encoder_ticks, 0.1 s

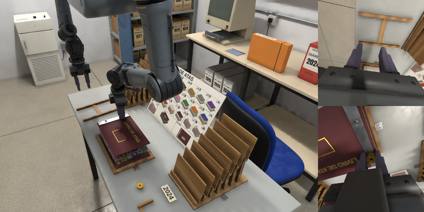R joints 8 7 -92 85 -34 -76 -45, 46 78 109, 0 0 -100, 17 99 0, 23. L joints -49 73 -54 116 14 -28 -19, -61 333 163, 0 -15 -99, 100 0 0, 41. Torso joints 720. Base. Camera -231 -797 773, 40 72 -57, 88 -48 0
2142,2122,1002,3013,1657,1189,1538,23,1490,2882,1435,3371,2206,1725,1835,41,720,0,0,2048

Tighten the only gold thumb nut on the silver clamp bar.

2099,2144,1028,3032,1807,1170,1695,0,1491,2882,1436,3372,2205,1724,1835,41,720,0,0,2048
